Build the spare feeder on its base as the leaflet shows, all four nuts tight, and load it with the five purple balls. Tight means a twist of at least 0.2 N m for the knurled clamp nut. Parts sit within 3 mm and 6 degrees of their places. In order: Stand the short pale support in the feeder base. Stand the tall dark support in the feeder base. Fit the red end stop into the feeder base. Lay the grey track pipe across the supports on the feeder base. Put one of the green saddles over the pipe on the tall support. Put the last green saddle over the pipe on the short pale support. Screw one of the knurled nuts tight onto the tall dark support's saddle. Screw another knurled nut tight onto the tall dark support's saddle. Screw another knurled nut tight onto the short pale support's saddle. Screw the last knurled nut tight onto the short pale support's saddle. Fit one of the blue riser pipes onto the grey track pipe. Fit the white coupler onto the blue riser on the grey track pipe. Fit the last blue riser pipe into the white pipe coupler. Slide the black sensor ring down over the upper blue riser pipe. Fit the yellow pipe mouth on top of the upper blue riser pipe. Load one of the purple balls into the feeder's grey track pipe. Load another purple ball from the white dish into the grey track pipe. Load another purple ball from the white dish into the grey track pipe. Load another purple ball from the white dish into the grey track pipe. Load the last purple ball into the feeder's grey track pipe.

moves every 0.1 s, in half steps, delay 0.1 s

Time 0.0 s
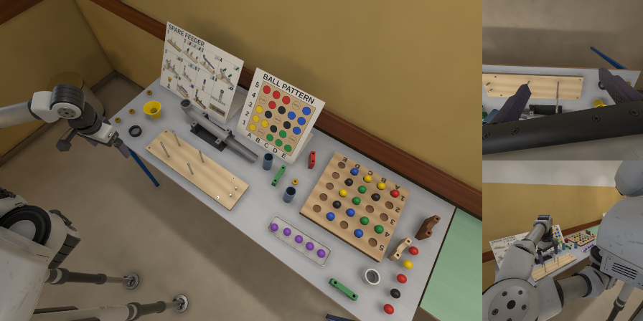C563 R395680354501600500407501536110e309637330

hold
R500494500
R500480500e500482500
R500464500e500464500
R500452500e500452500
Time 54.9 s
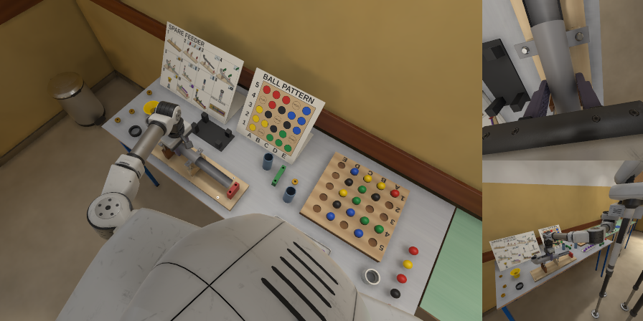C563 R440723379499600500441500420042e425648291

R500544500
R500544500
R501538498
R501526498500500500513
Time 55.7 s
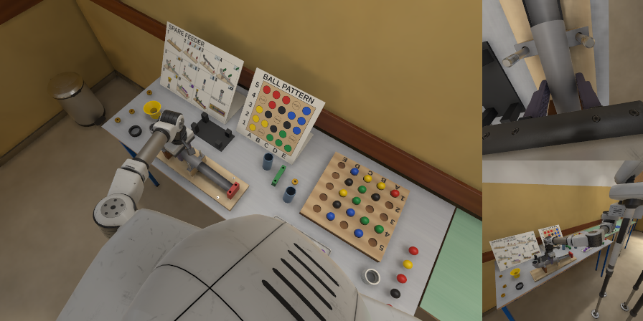C563 R440734379499600500441499419054e425654292

hold
hold
hold
hold
R500480500
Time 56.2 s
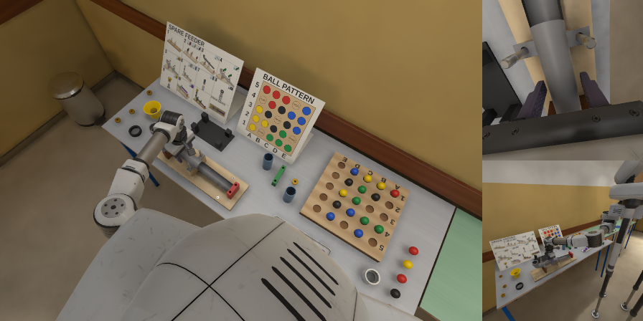C563 R440734379499600500441500419055e425654292

R500458500500500500540
R503428500500500500540
R511410499500498500540
R541416495500490500540
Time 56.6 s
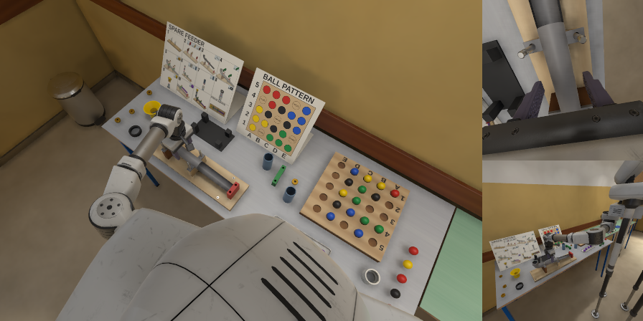C563 R441724379499600500441500419070e425649292

R576440491500484500533
R605470487500478500500
R619492483500476500500
R626504478500474500500
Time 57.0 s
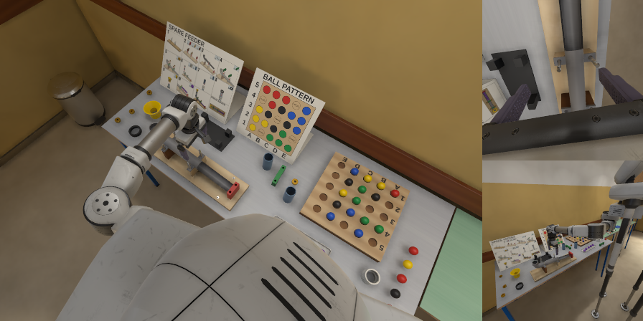C563 R458713377499600500452500413110e426641292

R627508474500472500500
R625508469501472498500
R623508465500472497500
R623508460500470497500
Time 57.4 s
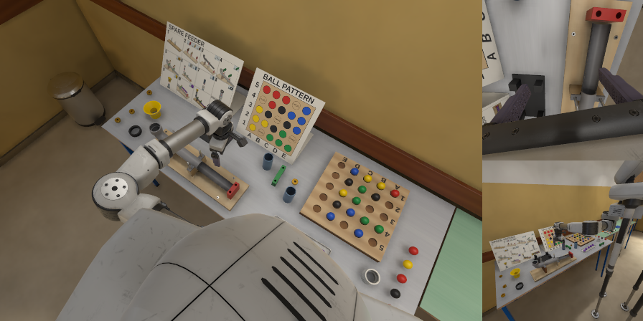C563 R487715370499600500472500404110e431638302

R621508456500470500500
R618508450500470500500e535500555
R615508445500468497500
R613508438500468497500
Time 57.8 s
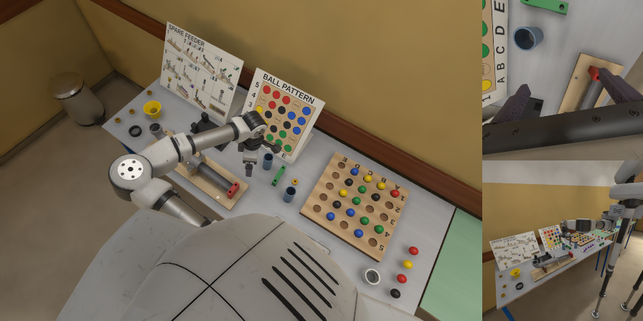C563 R513717360499600500494500400110e438637314

R609508433500468500500
R606508427500468500500
R601508420501468498500
R595508415500468497500
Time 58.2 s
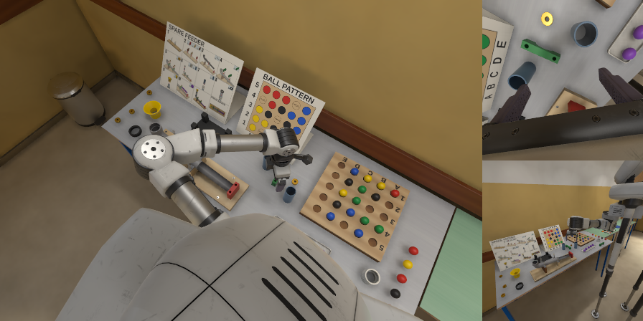C563 R533718347499600500514500401110e447637324

R590508411498468499500
R587508406498468499500
R583508402500468500500
R578508398500468500500
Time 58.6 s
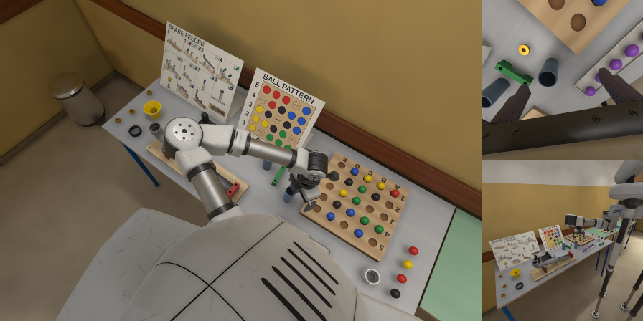C563 R554720325499600500539500408110e468638340

R572508396500470497500
R566508391500470497500
R561508387498470499500
R557508386500470500500
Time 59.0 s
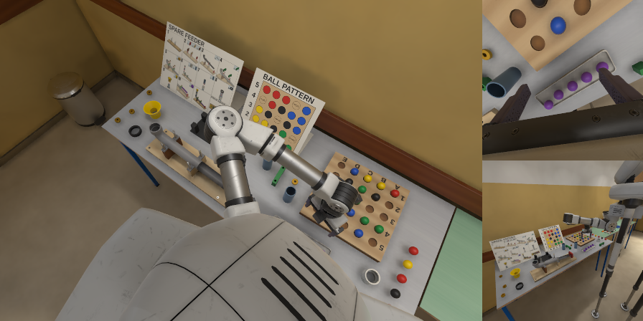C563 R569722303500600500558500419110e495641349

R551508384500470500500
R548508381498470499500
R544508380498472499500
R541512380500472500500
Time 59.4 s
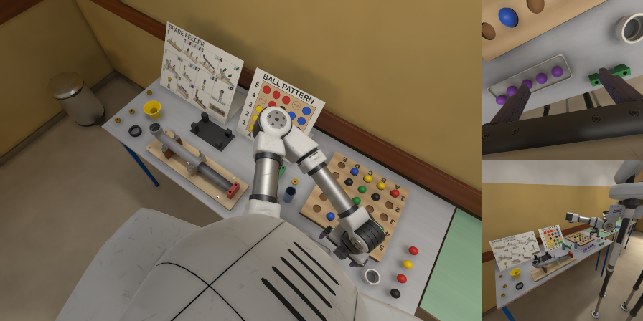C563 R579724278500600500574500433110e528646349

R536520383500474500500
R526538404498480499500
R518552432498486499500
R510550464498492499500
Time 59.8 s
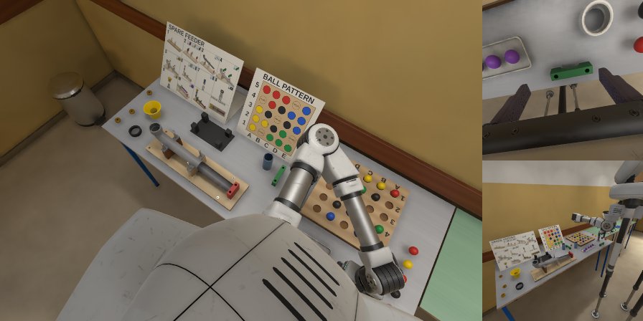C563 R585731258500600500583500444110e554654340

R504538485
R501520496
hold
R500500500
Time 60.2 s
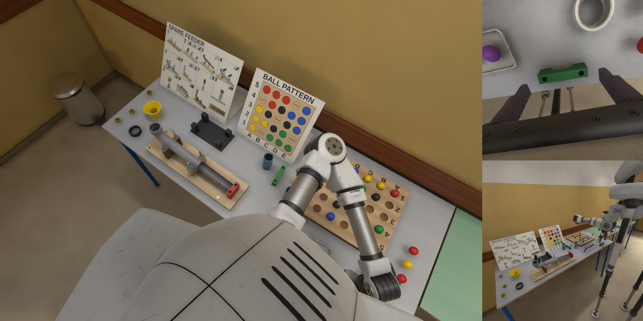C563 R586736255500600500584500446110e557658338

hold
R500502500
R498514499500504500500
R497528497500508500500
R497540497500508500500
R497546497500506500500
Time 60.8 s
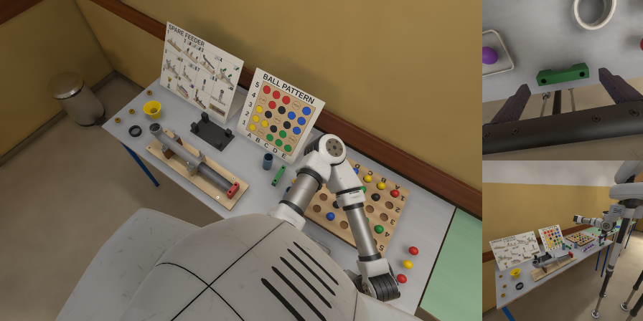C563 R585739255500600500582500443110e557659338

R498542499
R500530500
R500516500
hold
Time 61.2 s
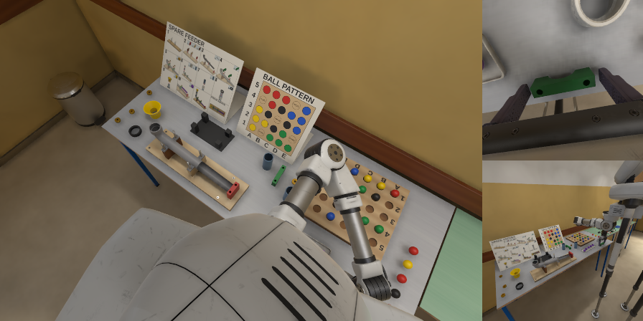C563 R585748255500600500581500441110e558664337

hold
R500500500500500500460
R500500500500500500460
R500500500500500500460
hold
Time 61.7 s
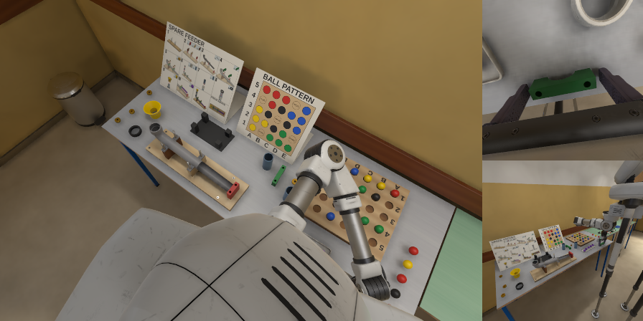C563 R585748255500600500581500441109e558664337

R500500500500500500460
R500500500500500500460
R500500500500500500490
R500500500500500500490
R500500500500500500490
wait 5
R500482500
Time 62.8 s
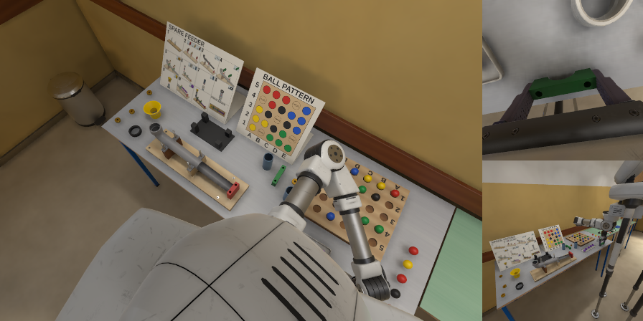C563 R585748255500600500581500441090e558664337

R499458502
R500426503
R500400506
R499382507500498500500
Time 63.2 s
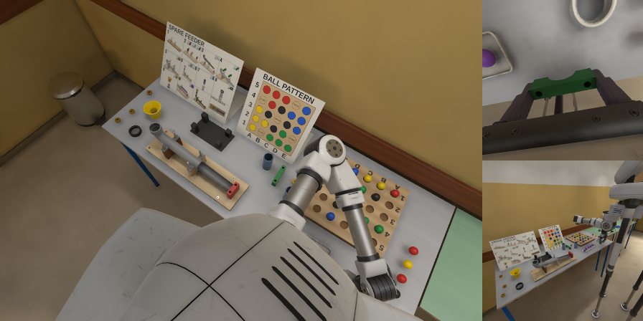C563 R585734255500600500581500441090e556656339

R498374512
R495374519502496501500
R491376526502494501500
R488382539502492501500e437446522
